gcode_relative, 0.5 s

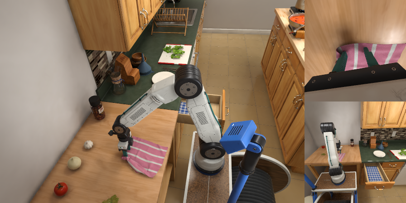R 700 61 932, -1 8 -100, 10 -99 -8, 50. Camera 305 666 1924, 24 -71 -66, -96 -26 -8

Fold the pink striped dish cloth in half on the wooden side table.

G91 G1 X-0.8 Y13.4 Z0.9 A-1.2 B-0.3 C0.0 S59.5
